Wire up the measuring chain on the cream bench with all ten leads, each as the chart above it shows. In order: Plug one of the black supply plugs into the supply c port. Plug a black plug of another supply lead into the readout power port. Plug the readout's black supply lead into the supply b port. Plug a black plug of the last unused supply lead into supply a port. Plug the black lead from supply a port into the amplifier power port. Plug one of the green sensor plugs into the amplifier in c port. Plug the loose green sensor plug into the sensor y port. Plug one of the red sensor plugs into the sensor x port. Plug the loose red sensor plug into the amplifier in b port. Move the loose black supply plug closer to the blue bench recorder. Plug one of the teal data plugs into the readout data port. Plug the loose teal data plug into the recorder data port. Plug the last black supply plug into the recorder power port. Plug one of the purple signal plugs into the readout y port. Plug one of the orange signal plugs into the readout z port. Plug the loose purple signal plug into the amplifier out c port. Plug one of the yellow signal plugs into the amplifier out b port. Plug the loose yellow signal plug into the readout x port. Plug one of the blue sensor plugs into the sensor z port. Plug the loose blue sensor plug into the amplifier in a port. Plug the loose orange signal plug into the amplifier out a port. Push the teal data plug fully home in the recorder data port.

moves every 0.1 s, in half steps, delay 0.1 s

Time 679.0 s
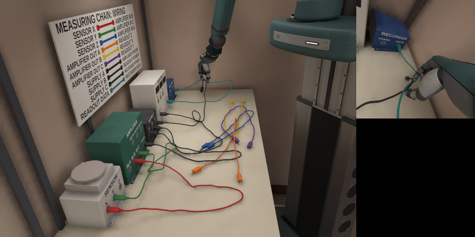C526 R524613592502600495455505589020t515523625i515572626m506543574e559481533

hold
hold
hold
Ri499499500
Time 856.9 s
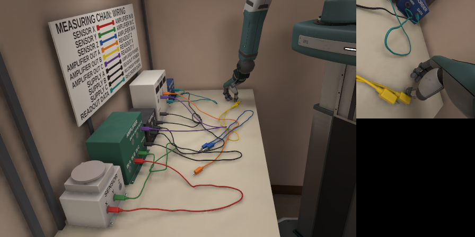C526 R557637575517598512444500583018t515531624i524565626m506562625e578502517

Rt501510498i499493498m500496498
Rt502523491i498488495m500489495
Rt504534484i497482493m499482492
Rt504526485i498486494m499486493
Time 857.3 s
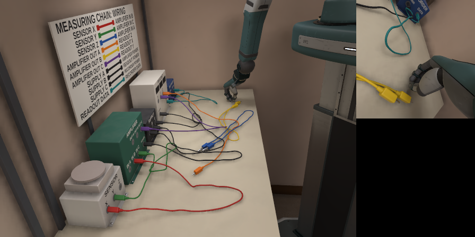C526 R558637575517598511444500583000t516548619i523555623m506552622e578503517

R500500500t503517491i498489496m500492496
Rt498486506i501503502m501507505
Rt498487505i500504502m501507505
Rt498487504i501505502m500507504
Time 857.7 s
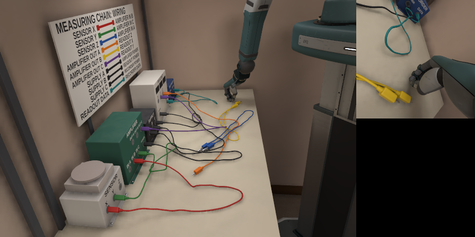C526 R558637575517598511444500583000t516543622i524556624m506554624e578503517

Rt499493502i501502502
Ri501502502
hold
R501504498t500501501i500503501
R500500500
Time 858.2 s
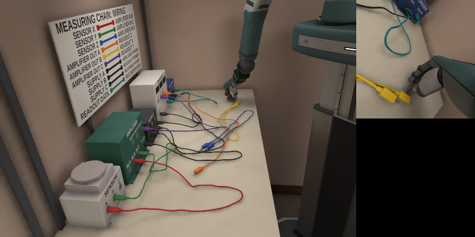C526 R558637575517598511444500583005t515536624i524555625m506557625e578503517

hold
Ri500503500
hold
Rt500496500i500506500m500504500
Rt500489500i500514500m500511500
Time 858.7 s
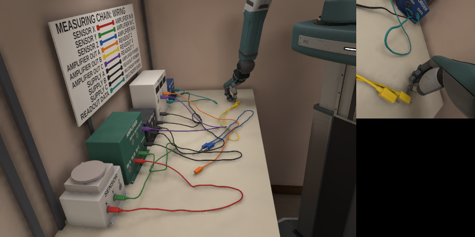C526 R558637575517598511444500583007t515536625i523559625m506558625e578502517

Ri500515500
Ri500512500
Ri500507500
Ri501503500
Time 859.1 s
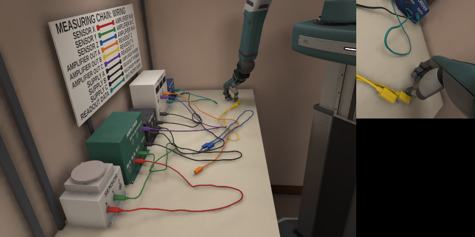C526 R558637575517598511444500583029t515526625i523574625m506568625e578502517

Ri501500500
Ri501498500
Ri500496500
Ri500496500
Ri500496500
R500500500i500496500
R500488500
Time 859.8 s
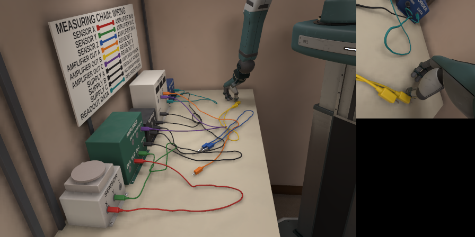C526 R558637575517598511444500583028t515526625i524570625m506568625e578502517

R501474498i500497500
R501466498i500499500
R501466498
R500478500500500500500i500501500
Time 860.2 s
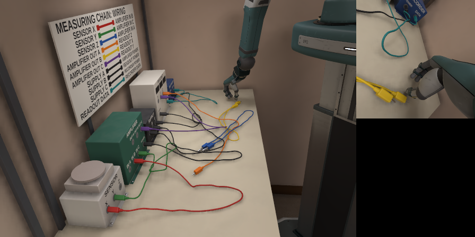C526 R558631574517598511444500583026t515526625i524567625m506568625e578496517

hold
hold
R510500489499504502500t500501500i500499500m500499500
R519500478498508504500
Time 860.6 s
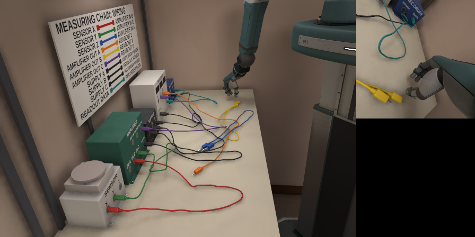C526 R558629574517598511444500583027t515526625i524568625m506568625e578495517

R524500472497510505500
R527500471497512505500
R526500472496512505500
R523500475496510505500
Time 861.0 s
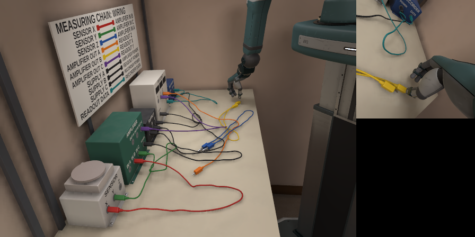C526 R563629568514599508451500587025t515527625i524567625m506567625e581492517

R513500486
R504500495
hold
hold
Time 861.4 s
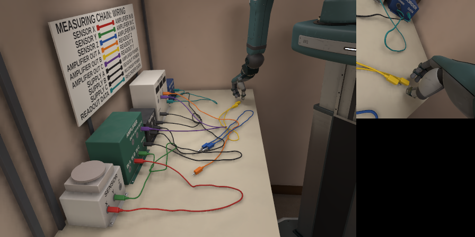C526 R565630565513599506454500589025t515527625i524567625m506567625e581492517

R505508513500502500500t500497500i500503500m500502500
R509516524500504500500
R506526520
R500532509
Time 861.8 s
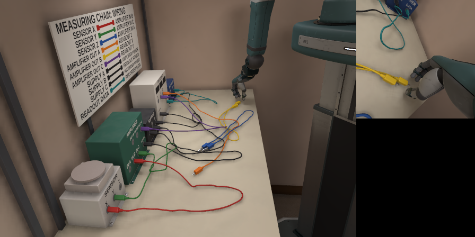C526 R566633569513599506456500590030t515524625i524569625m506569625e582496518

R493528497
R486518487500498500500
R483510483500496500500
R483504483502496501500t501502500
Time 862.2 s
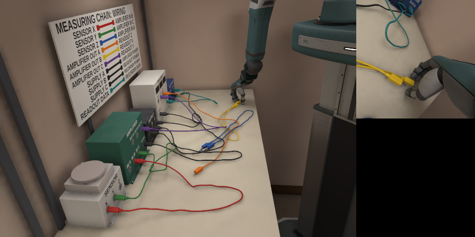C526 R564637567512599506454500589030t515524625i524569625m506569625e581500518

R487504490t501508498i500498500m500497499
R493504497500498500500t501516496i499494499m500493498
Rt502525492i499489497m500488496
R496502498t503524491i498487497m500488496
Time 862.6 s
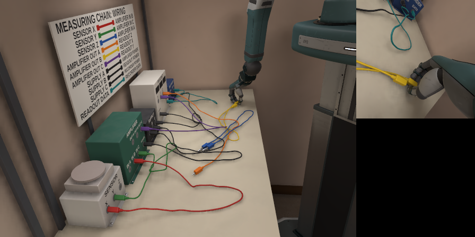C526 R562638566512599507453499588010t516538621i523563624m506563624e579500517

Rt503523490i499488496m499487494
R497502501t503524488i498487495m499486493
Rt503526487i498485495m499484493
R500500500
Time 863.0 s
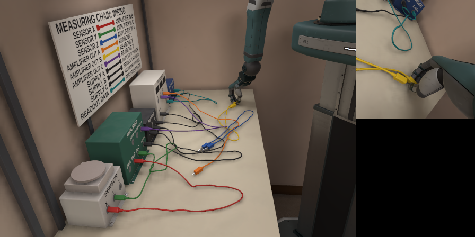C526 R561638566512599507453499588007t516540621i523562624m506562623e579500517

hold
Rt502527487
hold
hold
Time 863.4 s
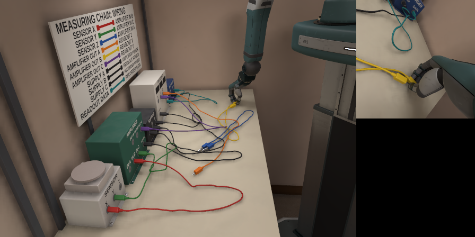C526 R561637566512599507453499588008t516539622i523562624m506562624e579500517

R500482500498498499500
R497458497499496497500
R487432485500492496500
R478414472498486495500
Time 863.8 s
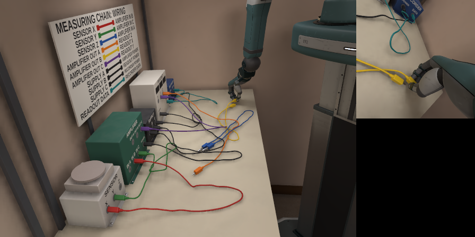C526 R560629565513599507450501587008t516539622i523562624m506562624e578491516

R465404457496478489500
R454398443495470487500
R446394435496464485500
R445394433496462485500
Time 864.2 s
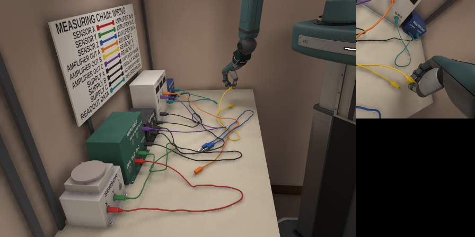C526 R551607553521597509433507574008t516539622i523562624m506561624e573468507

R444394430494462484500
R442396429494460484500
R441402428497458483500
R440412426497456483500
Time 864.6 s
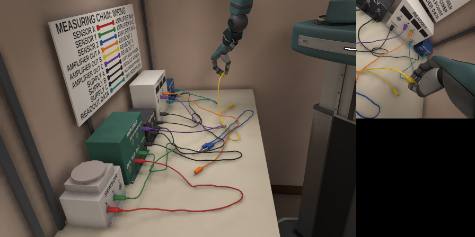C526 R540584539529595515416518551008t516539622i523562624m506561624e570448490

R436434420497454483500
R431458415497450483500
R428480412499446482500
R426494406499444482500
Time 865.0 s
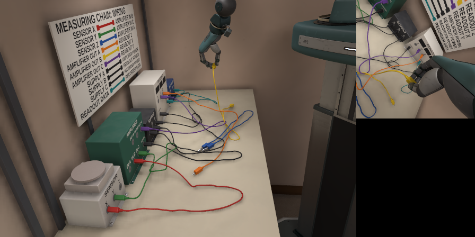C526 R527574522533591526406530517008t516539622i523562624m506561624e566440477

R426500404499442482500t501527486
R426500404499442482500
R426502404501442483500
R426504402500442485500
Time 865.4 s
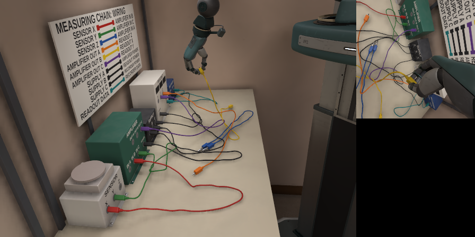C526 R512574503530586541412542476008t516539622i523562624m506562624e558440467

R428510403500442485500
R430522404502442486500
R431538406502444486500
R433552407502446486500
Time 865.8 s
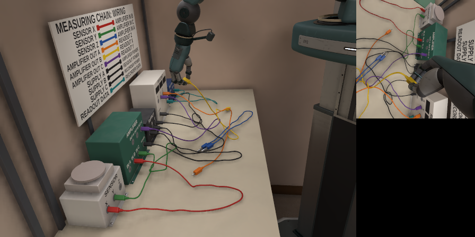C526 R496578484519582553436552444008t516539622i523562624m506562624e547445458

R433562407501448487500
R434568410501448487500
R437568413503450488500
R438568419502454490500
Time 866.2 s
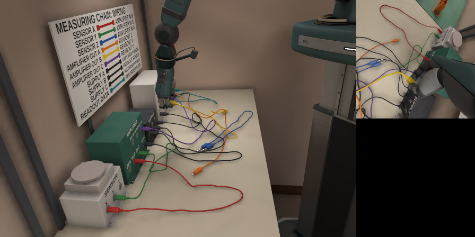C526 R482593465506580560468558425008t516539622i523562624m506562624e533460448

R443564434502462492500
R447560453501472494500
R454552476501484498500
R459546492500494500500
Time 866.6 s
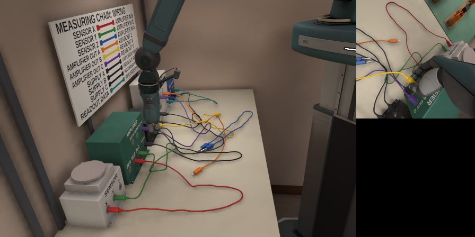C526 R469606455497579561488560421008t516539622i523562624m506562624e525477442

R468536498
R478526501
R488514501
hold
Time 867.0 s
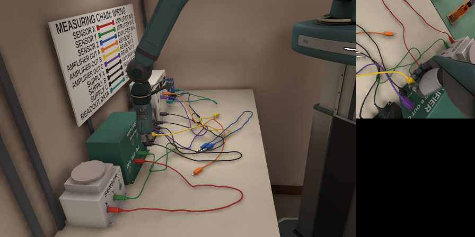C526 R464612455497579561489560421008t516539622i523562624m506562624e522485442

hold
hold
hold
hold
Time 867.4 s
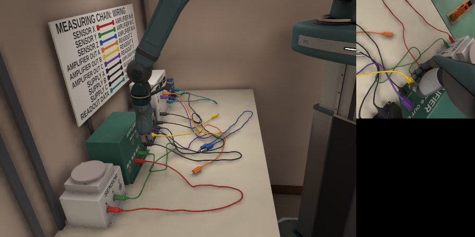C526 R464612455496579561488560421008t516539622i523562624m506562624e522485442

hold
hold
hold
R493498501
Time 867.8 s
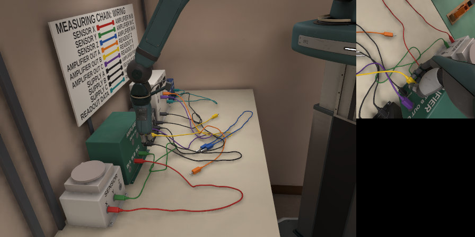C526 R464612455496579561488560421008t516539622i523562624m506562624e522485442

R487498500500502500500
R485500500499504497500
R487500500499504497500
R487498500t500527486i499486495
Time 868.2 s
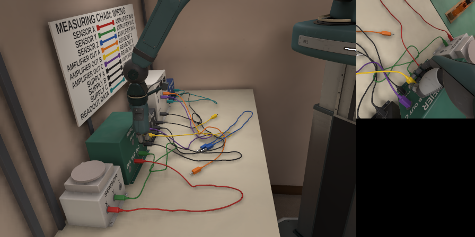C526 R461612455499580560488560421008t516539622i523562624m506562624e522487442

R488498501
R493500501
R493500501
R493500501
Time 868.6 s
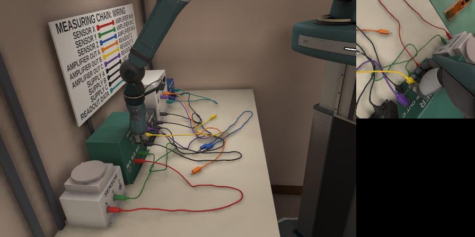C526 R460612455499580560487560421008t515539622i523562624m506562624e521489442

R493498501
R493498501
hold
hold
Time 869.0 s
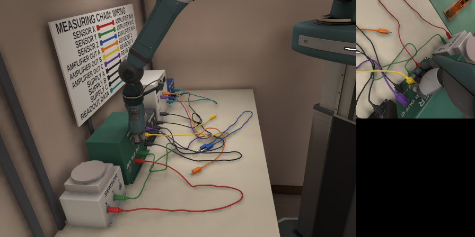C526 R459612455499580560487560421008t515539622i524562624m506562624e521490442

R493498501
hold
R496500500
Rt501527486m499483491
hold
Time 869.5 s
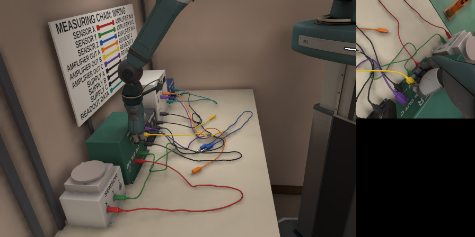C526 R458612455499580560487560421008t515539622i524562624m506562624e521490442

R498498499
R493498501
R490498502
R490498502
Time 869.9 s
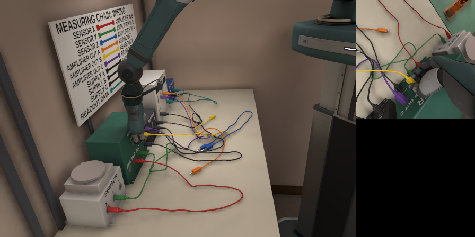C526 R458612455499580560487560421008t515539622i524562624m507562624e521491442

hold
hold
R488498503499502502500
R485496504
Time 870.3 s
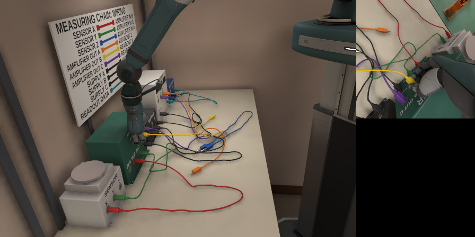C526 R458612455499580560488560421008t515539622i524562624m507562624e521491442

hold
R487498505
hold
hold
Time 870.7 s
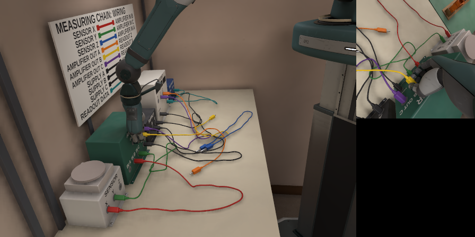C526 R457612455500580560487560421008t516539622i524562624m507562624e521492443

R484496506
R481496507
hold
R484496506t503527485i497485494m498484492
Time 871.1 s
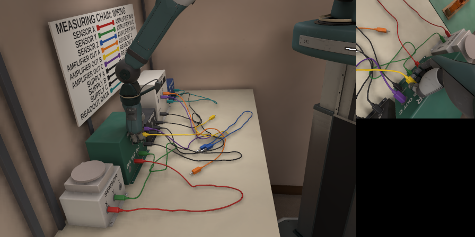C526 R457612456500580560487560421008t516540622i524562624m507563624e521492443

hold
hold
R495498502
R500500500
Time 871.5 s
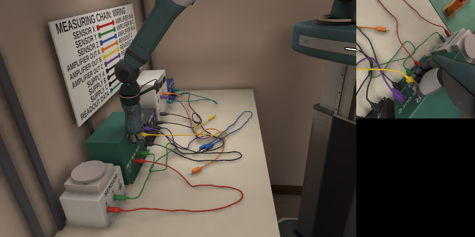C526 R456612456500580560487560421008t516540622i523563625m507563624e521492443

R500500500
hold
hold
Rt501514495i499492498m499492497
R498498499500500500500t501500500i500499500m500499500
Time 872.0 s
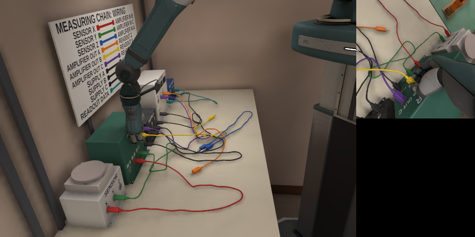C526 R457612456499580560487560421008t516540622i523563625m506563624e521492443

Rt500498500i500502500m500502500
Rt500498500i500503500m500503500
hold
Rm500501500
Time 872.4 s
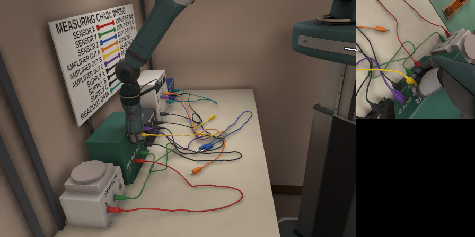C526 R457612456499580560487560421014t516537622i523566625m506565625e521492442

Ri500498500
Ri500497500
hold
R501498498
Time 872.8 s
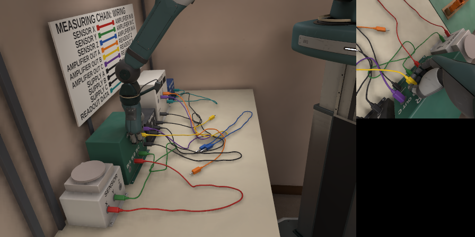C526 R456612455499580560487560421013t516536622i523564625m507565625e521492442

R508490493500498500500i500498499
R516478485500496500500t500499499i500499499m500502499
R532464479m500499500
R547456480499500502500t500496500m500499500
